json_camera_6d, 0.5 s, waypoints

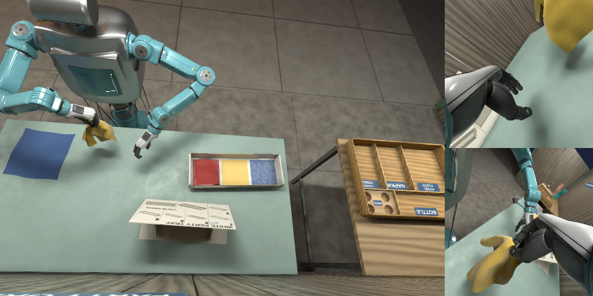R -572 -111 1080, -12 42 90, 99 -2 14, 0, tips 15 34 124, 21 49 124, 3 46 125. L -399 15 1231, -24 55 80, 53 -61 59, 45, tips 15 -16 124, 21 -77 126, 4 -77 126. Base. Camera 2076, 13 -42 -90
{"right": {"position": [-0.572, -0.111, 1.080], "rotation": [-0.082, -0.908, 0.411, 0.989, -0.024, 0.144], "gripper": 0.000, "thumb": [0.015, 0.034, 0.124], "index": [0.021, 0.049, 0.124], "middle": [0.003, 0.046, 0.125]}, "left": {"position": [-0.399, 0.015, 1.231], "rotation": [-0.811, -0.566, 0.147, 0.533, -0.610, 0.587], "gripper": 0.045, "thumb": [0.015, -0.016, 0.124], "index": [0.021, -0.077, 0.126], "middle": [0.004, -0.077, 0.126]}, "base": [0.000, 0.000, 0.000]}

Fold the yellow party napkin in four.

{"right": {"position": [-0.583, -0.155, 1.117], "rotation": [-0.312, -0.879, 0.361, 0.943, -0.238, 0.234], "gripper": 0.000, "thumb": [0.016, 0.047, 0.120], "index": [0.021, 0.044, 0.121], "middle": [0.004, 0.041, 0.122]}, "left": {"position": [-0.399, 0.015, 1.231], "rotation": [-0.811, -0.566, 0.147, 0.533, -0.610, 0.587], "gripper": 0.045, "thumb": [0.015, -0.016, 0.125], "index": [0.021, -0.077, 0.126], "middle": [0.004, -0.077, 0.126]}, "base": [0.000, 0.000, 0.000]}
